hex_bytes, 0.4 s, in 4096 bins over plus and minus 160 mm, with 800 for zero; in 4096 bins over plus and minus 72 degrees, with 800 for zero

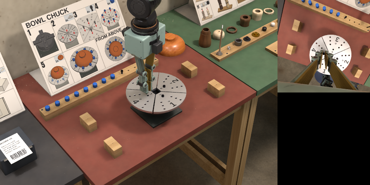R -1 1053 1255, 0 100 0, 64 0 77, 8. Camera 1192, -2 65 76, 100 3 0

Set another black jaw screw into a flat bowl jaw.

7DE7F480C800800800FFF
